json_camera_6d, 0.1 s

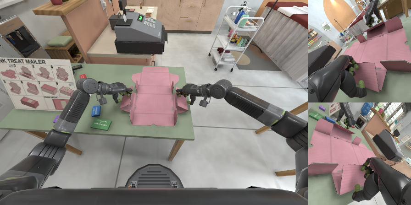R 171 -17 680, -14 50 86, -75 -62 23, 28, tips 15 16 107, 16 76 107, 6 44 71, -10 41 63, -21 39 57. L -171 -24 684, 14 51 85, -80 57 -20, 24, tips 16 -19 106, 17 -72 107, 6 -44 71, -9 -41 63, -21 -39 57. Base. Head 0 52. Camera 600, 0 -60 -80
{"right": {"position": [0.171, -0.017, 0.680], "rotation": [-0.644, 0.611, -0.459, -0.752, -0.617, 0.233], "gripper": 0.028, "thumb": [0.015, 0.016, 0.107], "index": [0.016, 0.076, 0.107], "middle": [0.006, 0.044, 0.071], "ring": [-0.010, 0.041, 0.063], "little": [-0.021, 0.039, 0.057]}, "left": {"position": [-0.171, -0.024, 0.684], "rotation": [0.586, 0.649, -0.486, -0.798, 0.568, -0.202], "gripper": 0.024, "thumb": [0.016, -0.019, 0.106], "index": [0.017, -0.072, 0.107], "middle": [0.006, -0.044, 0.071], "ring": [-0.009, -0.041, 0.063], "little": [-0.021, -0.039, 0.057]}, "base": [0.000, 0.000, 0.000], "head": [-0.001, 0.902]}

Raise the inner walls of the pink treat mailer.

{"right": {"position": [0.189, -0.032, 0.659], "rotation": [-0.596, 0.636, -0.490, -0.791, -0.571, 0.221], "gripper": 0.029, "thumb": [0.015, 0.017, 0.107], "index": [0.016, 0.077, 0.107], "middle": [0.006, 0.044, 0.075], "ring": [-0.010, 0.041, 0.064], "little": [-0.021, 0.039, 0.059]}, "left": {"position": [-0.191, -0.043, 0.661], "rotation": [0.505, 0.692, -0.516, -0.852, 0.494, -0.172], "gripper": 0.027, "thumb": [0.016, -0.017, 0.106], "index": [0.016, -0.078, 0.107], "middle": [0.006, -0.044, 0.074], "ring": [-0.010, -0.041, 0.065], "little": [-0.021, -0.039, 0.059]}, "base": [0.000, 0.000, 0.000], "head": [0.001, 0.901]}
